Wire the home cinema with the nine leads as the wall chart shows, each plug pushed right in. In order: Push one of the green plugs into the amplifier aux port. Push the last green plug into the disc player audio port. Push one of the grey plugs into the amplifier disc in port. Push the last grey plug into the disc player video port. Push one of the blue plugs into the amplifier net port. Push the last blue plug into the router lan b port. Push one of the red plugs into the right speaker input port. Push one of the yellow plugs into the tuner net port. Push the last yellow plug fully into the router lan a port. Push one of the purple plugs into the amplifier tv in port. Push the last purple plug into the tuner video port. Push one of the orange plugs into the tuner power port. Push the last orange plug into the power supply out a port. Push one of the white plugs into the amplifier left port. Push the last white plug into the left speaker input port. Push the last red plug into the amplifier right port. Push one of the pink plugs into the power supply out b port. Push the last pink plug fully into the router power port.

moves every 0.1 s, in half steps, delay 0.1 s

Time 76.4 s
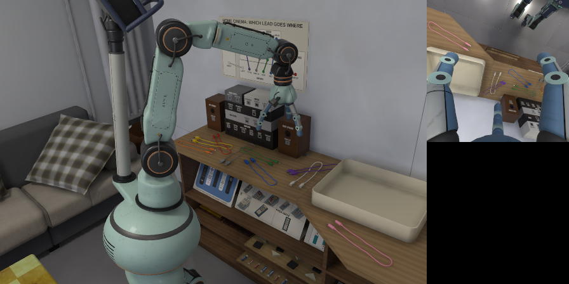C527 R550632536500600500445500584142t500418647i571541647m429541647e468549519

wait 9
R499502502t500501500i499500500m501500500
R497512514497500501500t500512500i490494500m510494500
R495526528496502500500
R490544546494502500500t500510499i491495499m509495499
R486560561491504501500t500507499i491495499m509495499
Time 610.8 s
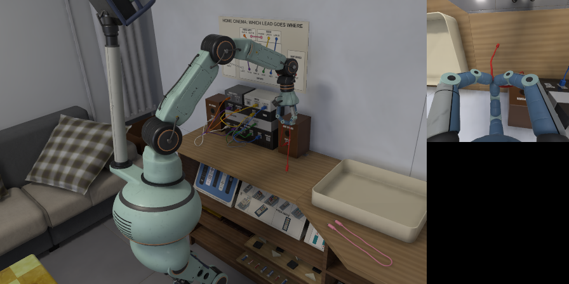C527 R571669615504599486472515595005t500481633i505498634m494497634e499574583

R491548501495462496500i486498491
R483556493491458494500
R474562485491458494500
R466562478491462494500
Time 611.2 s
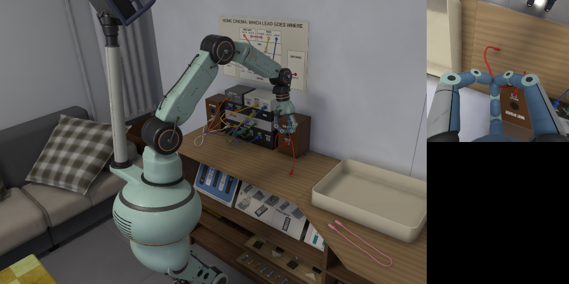C527 R569680614512598483447520582005t500481633i505498634m494497634e499574585

R461560473490468492500
R461558473490472492500
R461558473490476492500
R463560474490478492500
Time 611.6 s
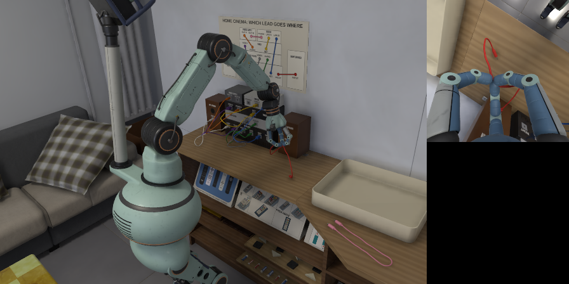C527 R561693608521596480430529566005t500481633i505498634m494497634e496573586

R463562474492478493500
R463562474492480493500
R468558478494482493500
R473554481495486491500
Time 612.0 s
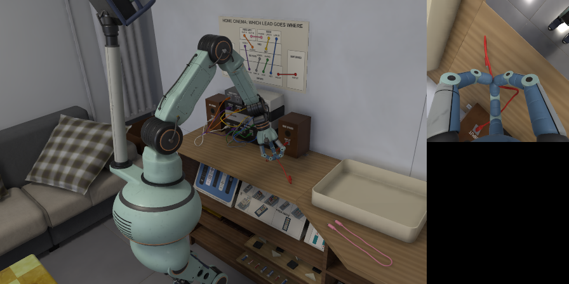C527 R553706603530593479423537552005t500481633i505498634m494497634e496575588

R478550485497490492500
R485540490498490495500
R488532493497492497500
R490526494499496497500i487497491m514498491
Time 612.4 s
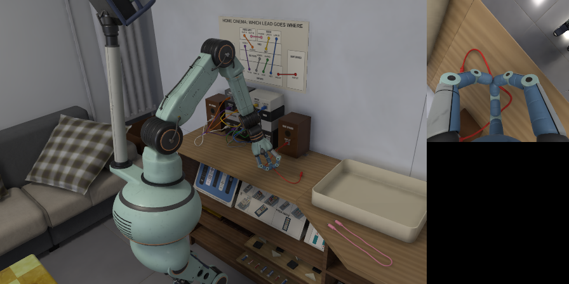C527 R549717600536591479421542544005t500481633i505497634m494497634e499580593

R491522494501496498500
R493516495
Ri486498491
R498502499
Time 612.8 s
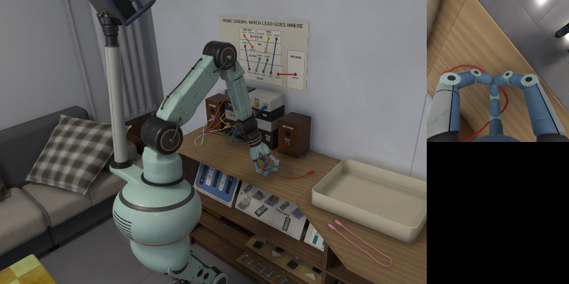C527 R547721599537591480420542543005t500481633i505497634m494496634e500582594

hold
hold
Rt500504500i500505497m500505497
Rt500501500i516514498m485514498
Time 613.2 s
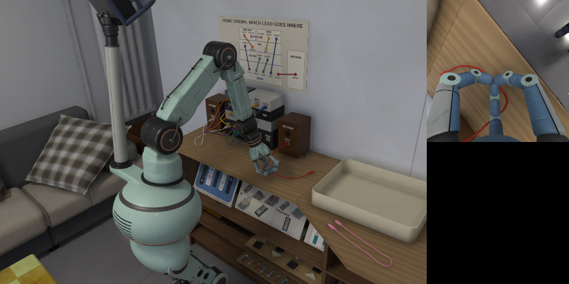C527 R547721599537591480420542543005t500481633i505497634m494496634e500582594

Rt500499500i518515497m483516497
R500498500t500498500i516514498m486516498
R502486501i504505501m497505501
R502470501500498500500i497499502m503499502
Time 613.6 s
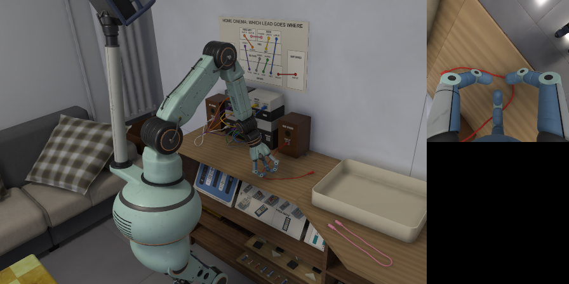C527 R547720599537591480420542543030t500481633i522513631m479514631e500581593

R497460507497494501500m504496502
R493456517495488502500
R493456527493478506500m502498500
R492458536492472510500i499499500m501499500
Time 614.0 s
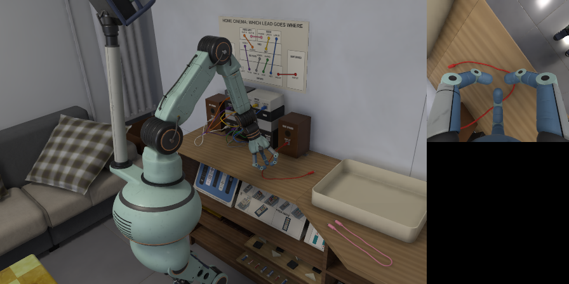C527 R547710602537591481415542533023t500481633i517510633m483510633e494575591

R492460542492468510500
R492462546491466511500
R490464546491466511500
R489466547495466513500
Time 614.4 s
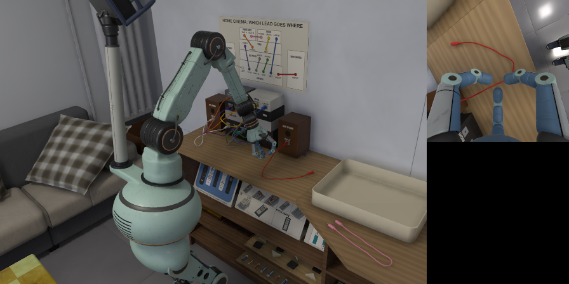C527 R545703611535592483408537512022t500481633i517510633m483510633e490571590

R490464546497464514500
R490466546497466512500
R492470542499468513500
R493472538500472511500
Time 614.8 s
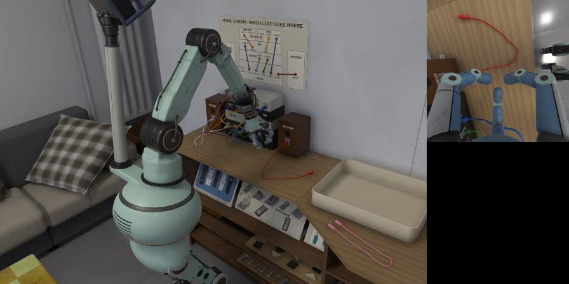C527 R542695621530595489405528487022t500481633i517510633m483510633e486568590

R493476532501476509500
R493480527503478510500
R497484523503482508500
R498486516502486505500
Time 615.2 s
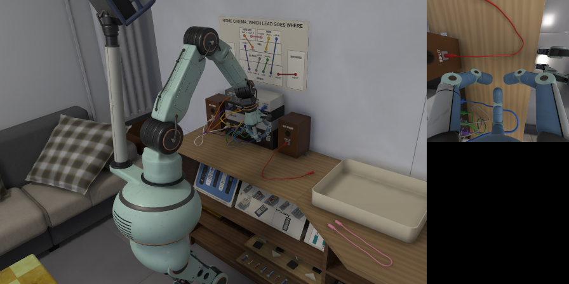C527 R541690628524597495407522470022t500481633i517510633m483510633e484567589

R498492510501492503500
hold
hold
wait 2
B499497500
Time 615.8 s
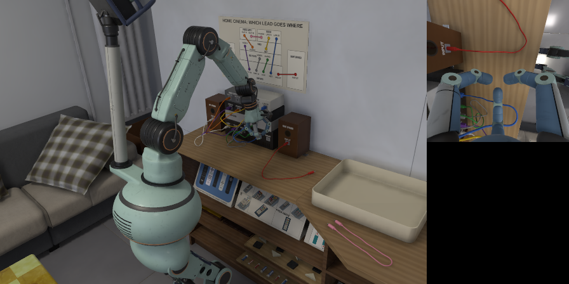C527 R541689630523597497408520466022t500481633i517510633m483510633e484566588

B499492500
B498488500
B498484500
B497481500
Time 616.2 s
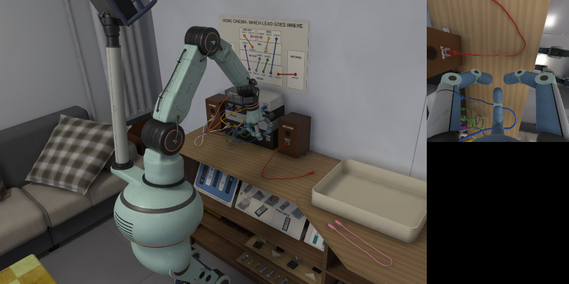C527 R543689627523597497408521466022t500481633i517510633m483510633e485566586

B496477500
B496474500
B496471500
B495469501
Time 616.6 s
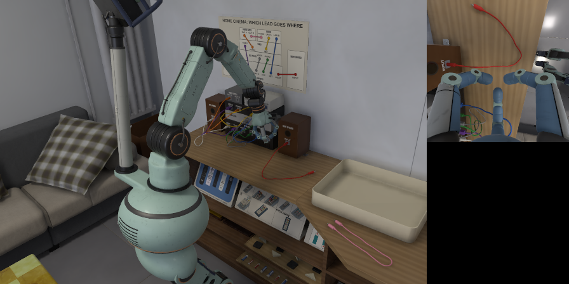C527 R550689617523597497408521466022t500481633i517510633m483510633e493566576

B494467501
B494465500
B494463500
B494462500
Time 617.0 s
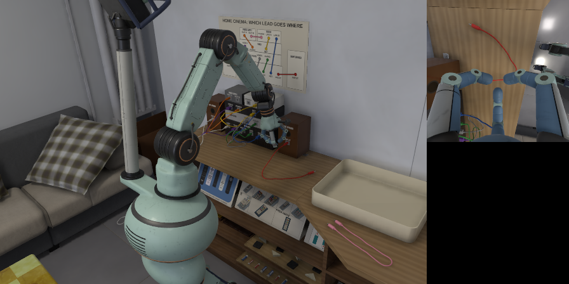C527 R559689605523597497408521466022t500481633i517510633m483510633e502566563

B494461500
B494461500
B494462500
B494463501
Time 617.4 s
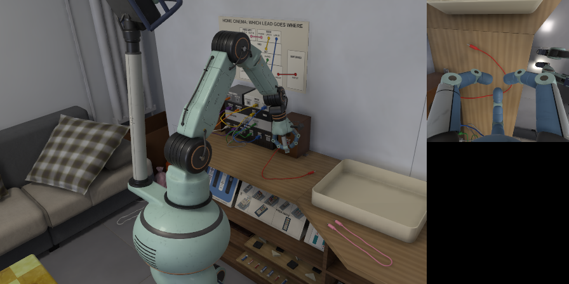C527 R568689593523597497408521466022t500481633i517510633m483510633e510566553

B494464501
B495465500
B495468500
B495470500
